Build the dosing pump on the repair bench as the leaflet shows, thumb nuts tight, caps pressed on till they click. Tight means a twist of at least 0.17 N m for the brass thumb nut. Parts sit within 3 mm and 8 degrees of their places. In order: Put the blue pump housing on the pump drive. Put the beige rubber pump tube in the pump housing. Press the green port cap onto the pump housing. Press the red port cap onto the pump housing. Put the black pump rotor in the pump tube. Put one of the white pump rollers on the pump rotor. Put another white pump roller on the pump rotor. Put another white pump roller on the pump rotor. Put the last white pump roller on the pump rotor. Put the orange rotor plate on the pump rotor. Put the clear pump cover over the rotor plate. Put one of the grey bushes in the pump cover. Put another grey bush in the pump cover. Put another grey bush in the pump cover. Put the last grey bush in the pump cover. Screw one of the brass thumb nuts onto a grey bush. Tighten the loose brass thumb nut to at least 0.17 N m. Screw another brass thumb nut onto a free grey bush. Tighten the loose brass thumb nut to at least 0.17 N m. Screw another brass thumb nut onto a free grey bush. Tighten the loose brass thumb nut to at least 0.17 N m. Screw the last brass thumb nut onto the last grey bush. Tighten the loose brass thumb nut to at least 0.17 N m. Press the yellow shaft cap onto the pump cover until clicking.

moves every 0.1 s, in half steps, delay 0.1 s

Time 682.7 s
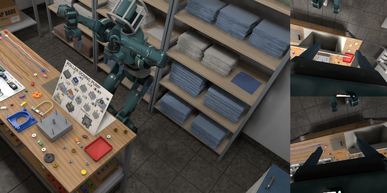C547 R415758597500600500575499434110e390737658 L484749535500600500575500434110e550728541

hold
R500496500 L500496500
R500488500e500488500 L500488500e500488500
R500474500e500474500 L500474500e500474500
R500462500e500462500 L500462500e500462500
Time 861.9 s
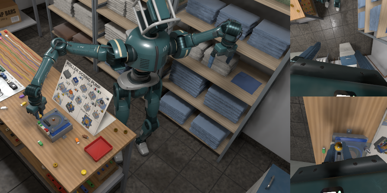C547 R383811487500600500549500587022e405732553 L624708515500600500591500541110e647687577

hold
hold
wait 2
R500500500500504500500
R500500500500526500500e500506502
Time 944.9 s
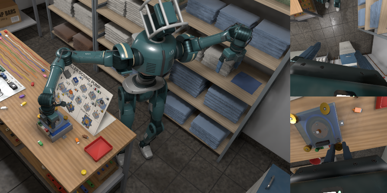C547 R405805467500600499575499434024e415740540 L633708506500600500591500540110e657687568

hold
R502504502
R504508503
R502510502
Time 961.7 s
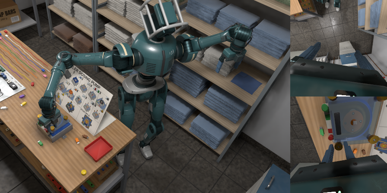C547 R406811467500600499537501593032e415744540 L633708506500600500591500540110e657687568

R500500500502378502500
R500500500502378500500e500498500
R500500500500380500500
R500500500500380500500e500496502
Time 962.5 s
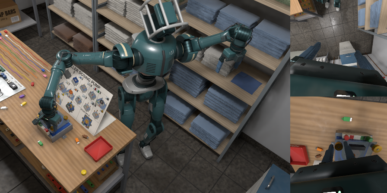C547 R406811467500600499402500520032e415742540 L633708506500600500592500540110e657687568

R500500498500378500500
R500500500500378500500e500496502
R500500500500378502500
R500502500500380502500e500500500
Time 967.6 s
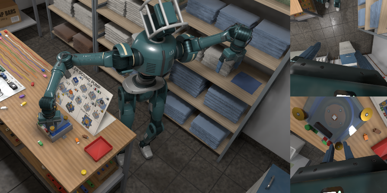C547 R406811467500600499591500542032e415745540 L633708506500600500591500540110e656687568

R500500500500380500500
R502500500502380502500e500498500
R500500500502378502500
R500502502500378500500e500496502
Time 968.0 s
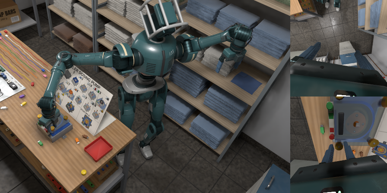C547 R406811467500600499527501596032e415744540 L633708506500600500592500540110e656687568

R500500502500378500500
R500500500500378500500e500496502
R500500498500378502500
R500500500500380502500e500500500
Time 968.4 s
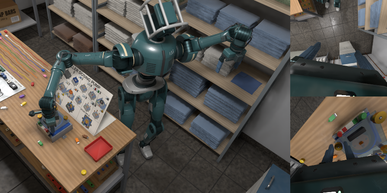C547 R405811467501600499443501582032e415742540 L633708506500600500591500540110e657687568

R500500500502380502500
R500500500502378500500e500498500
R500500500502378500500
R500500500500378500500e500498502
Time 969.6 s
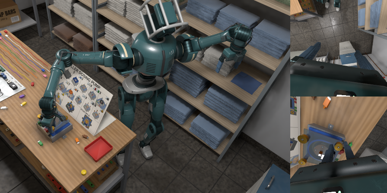C547 R405811467500600499509499400032e415740539 L633708506500600500591500540110e657687568

R500500500500378502500
R500500500500380502500e500502500
R500500500502386500481
R500500500502424500500
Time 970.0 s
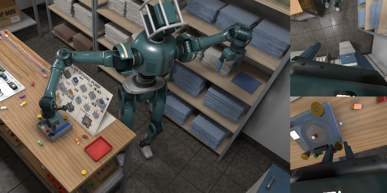C547 R405811467500600499582499442032e415740539 L633708506500600500591500540110e657687568

R500500500500466500500
hold
R500500500500498500500
hold
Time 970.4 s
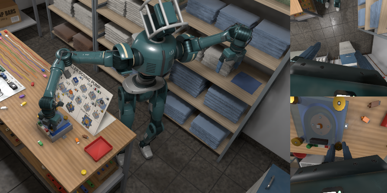C547 R405811467500600499593499464022e415739539 L633708506500600500591500540110e657687568

hold
R500500500500540500500e500504500
R500500500500580500500
R500500500500598500500e500508498
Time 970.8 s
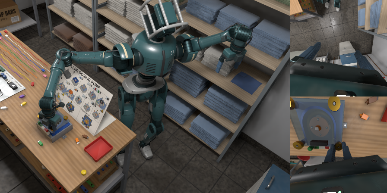C547 R405811467500600499580499440022e415739539 L633708506500600501591500540110e656687568

R500500500500600500500
R500500500500600500500
R500500500498600500500e500502500
R500500500498600500500
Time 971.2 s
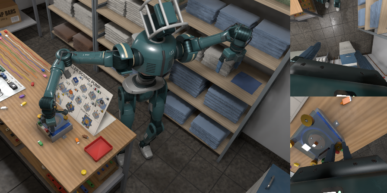C547 R405811467500600499522500402022e415740539 L633708506500600500592500540110e656687568

R500500500498600500500e500506500
R500500498498600498500
R500500498498600498500e500506500
R500500498498600500500
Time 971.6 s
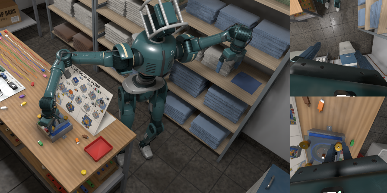C547 R405811467500600500452500412022e415740539 L633708506500600500591500540110e656687568

R500500498498600500500e501508506
R500500498498600500500
R500500498498598500500
R500500498498592500500e500504500
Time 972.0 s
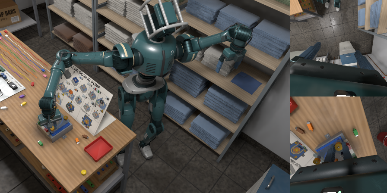C547 R405811467500600500406500466022e415741539 L633708506500600500592500540110e656687568

R500500498498588500500
R500500498498586500500e501510506
R500500498498586500500
R500500498498586500500
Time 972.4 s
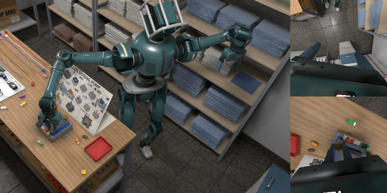C547 R405811467500600499404501528022e415742540 L633708506500600500591500540110e656687568

R500500498500586500500e500502498
R500500498500586500500
R500500498498586500500e500504500
R500500498498586500500
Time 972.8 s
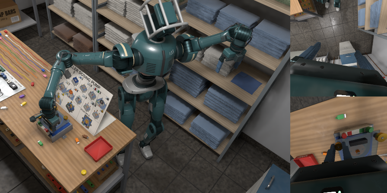C547 R405811467500600499437500578022e415742540 L633708506500600500591500540110e657687568

R500500500500486500500e500500500
hold
hold
hold
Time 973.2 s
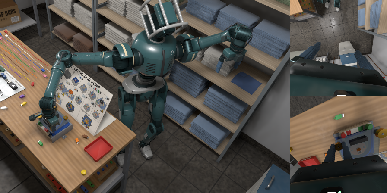C547 R405811467500600499433501574022e415742540 L633708506500600500591500540110e656687568

hold
R500500500500526500500
R500500500500550500500
R500500500500542500500
hold
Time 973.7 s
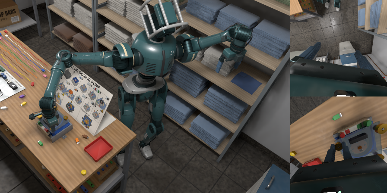C547 R405811467500600499449501586022e415742539 L633708506500600500591500540110e657687568

R500500500500506500500
hold
hold
R500500500500502500514
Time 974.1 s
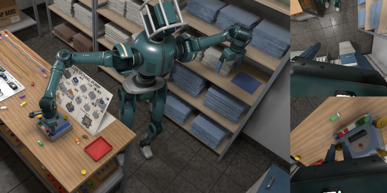C547 R405811467500600499452500588022e415742539 L633708506500600500591500540110e657687568

R500500500500502500510
hold
hold
R502494498
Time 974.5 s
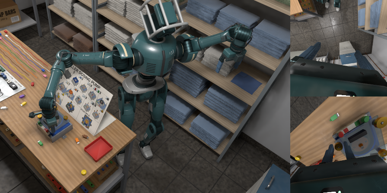C547 R405811467500600499453501588032e415742539 L633708506500600500591500540110e657687568

R507466493e500500500
R518440482500496500512e499496490
R546448454500492500500e501494462
R574476425502486500500e504488424
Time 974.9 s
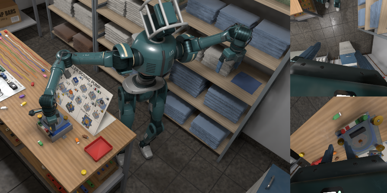C547 R410802463500600499450501587044e415741537 L633708506500600500592500540110e656687568

R589504409502484500500e511484403
R589524407500482500500e519486400
R589532409498480498500e526480396
R586540412498480500500e536478394
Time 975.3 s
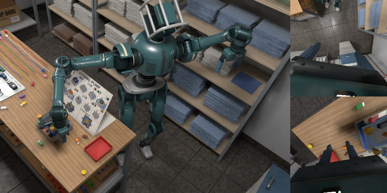C547 R428806443500600500440500580044e418737516 L633708506500600500591500540110e657687568

R586548414500480500500
R586552412500480500500
R584556416500482500500
R579558422498484500500
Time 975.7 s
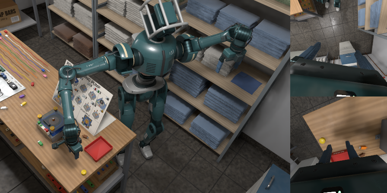C547 R446816425500600501429499571044e431735493 L633708506500600500591500540110e657687568

R563556436498488500500
R544550453498492498500
R521530477
R507512493
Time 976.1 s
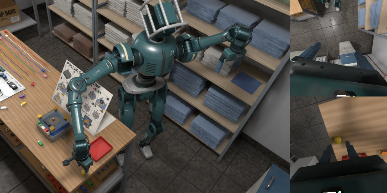C547 R456826415501600501425500566044e442738480 L633708506500600501591500540110e657687568

hold
hold
R498520500
R496538499
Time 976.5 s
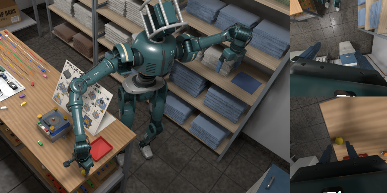C547 R456827415501600500425501566044e443739480 L633708506500600500591500540110e657687568

R498544502
R498536500
R500520500
R500506500
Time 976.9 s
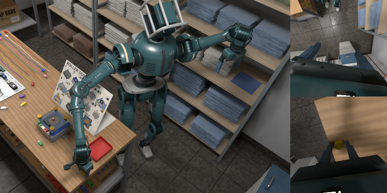C547 R455835415501600500425500566044e445742479 L633708506500600500591500540110e657687568

hold
R500500500500500502473
hold
hold
hold
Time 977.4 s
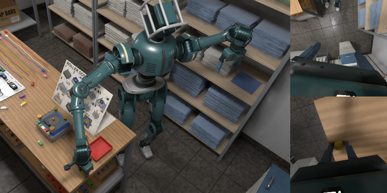C547 R455835415500600500425500566030e445742479 L633708506500600500591500540110e657687568

hold
hold
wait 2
R485472520500494500500
R466446542500486500500
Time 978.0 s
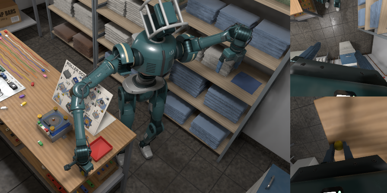C547 R455834415500600500425500566027e443741480 L633708506500600501591500540110e657687568

R445432567500476500500
R435434584502468498500
R428440591502460500500
R425444593502456500500
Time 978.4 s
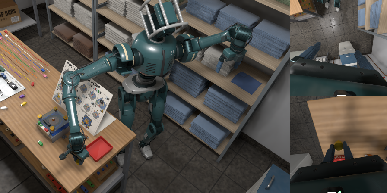C547 R444821430500600500414500550027e426736499 L633708506500600501591500540110e657687568

R425448595502454500500
R425450597502452500500e455516625
R425454599502452500500e468524623
R425458599502452498500
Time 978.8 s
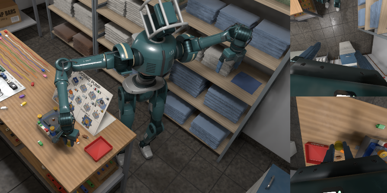C547 R429810450500600499402500519027e416739525 L633708506500600501591500540110e657687568

R423462599502452498500
R420468601502454500500
R420478602502460500500e504506605
R425490599500464500500e510502596
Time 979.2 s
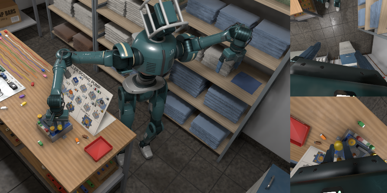C547 R413803471500600500401500486027e415740547 L633708506500600501591500540110e657687568

R442516577500472500500e511506570
R461534549502480500500
R481530524
hold
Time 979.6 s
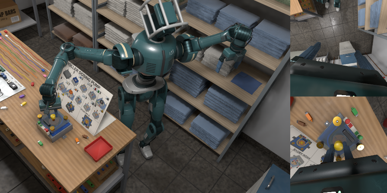C547 R402806485501600500405501468027e417741557 L633708506500600500592500540110e657687568

hold
hold
R500502500
R502506500
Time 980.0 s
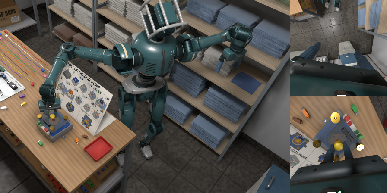C547 R402807486500600500405500468027e417741557 L633708506500600500591500540110e657687568

R504510503
R502512500
R500512500
R500512500
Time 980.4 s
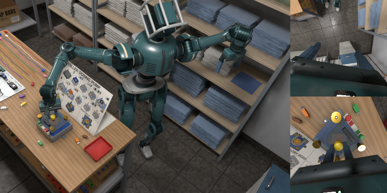C547 R402809486501600500405501468027e417741557 L633708506500600500591500540110e657687568

R500512500
R500512500
R500510500
R500506500
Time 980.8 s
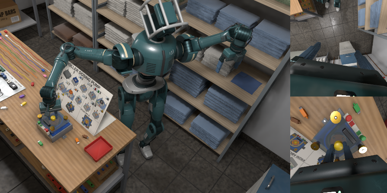C547 R402811486501600500405501468027e417741557 L633708506500600500591500540110e657687568

hold
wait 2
R500502500
R500504500
R500506500
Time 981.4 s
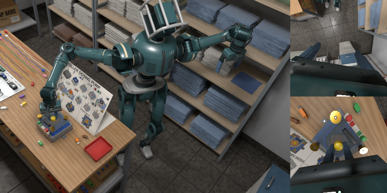C547 R402812486501600500405501468027e417742557 L633708506500600500591500540110e657687568

R500506500
R500508500
R500510500
hold
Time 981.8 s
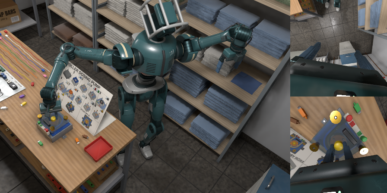C547 R402813486500600500405500468027e417742557 L633708506500600500592500540110e657687568

hold
R498502500
R498498500500500500515
R498496500500500500509e500508498
